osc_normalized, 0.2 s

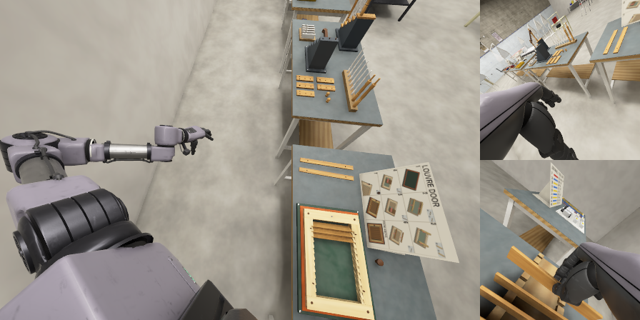R -8 -674 83, -4 -3 -100, -82 -57 5, 0, tips 15 40 123, 21 54 126, 5 54 125, -11 40 60, -27 38 55. L 361 437 259, 0 0 -100, -100 0 0, 96, tips 15 12 123, 26 -105 124, 5 -106 125, -16 -106 122, -40 -102 103. Base. Camera 203 39 954, 30 27 -92, 67 -74 0

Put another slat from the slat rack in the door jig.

[0.220, 0.141, 0.044, 0.065, -0.085, 0.003, 1.00, 0.000, 0.000, 0.000, 0.000, 0.000, 0.000, 0.000, 0.000, 0.000, 0.000, 0.003, -0.010, 0.000, 0.003, -0.006, 0.000, 0.000, 0.000, 0.000, 0.000, 0.000, -1.00, 0.000, 0.000, 0.000, 0.000, 0.000, 0.000, 0.000, 0.000, 0.000, 0.000, 0.000, 0.000, 0.000, 0.000, 0.000, 0.000, 0.000, 0.000]
